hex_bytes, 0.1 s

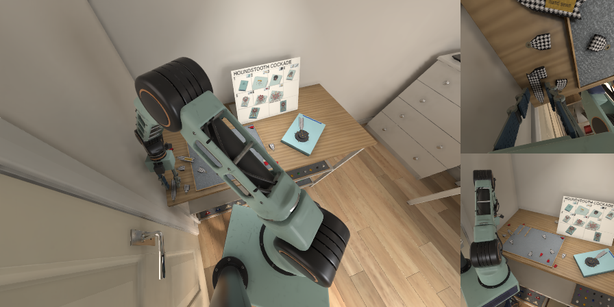R -274 695 250, 4 95 -30, 99 0 15, 40. Base. Camera 730, 0 86 52, 100 0 0

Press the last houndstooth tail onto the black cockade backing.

80A80181E800800800B66800800800
